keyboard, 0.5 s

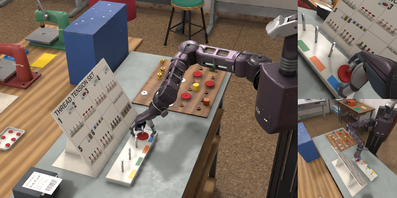R -43 1098 1338, -2 98 -21, -100 0 8, 42, tips 13 2 98, 13 77 99, 6 37 62, -9 34 55, -18 32 50. Base. Camera 1127, -1 57 82, 100 2 0

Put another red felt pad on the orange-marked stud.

> d6 r74 w9 x4 thumb 0 4 -1 index -1 -4 -1
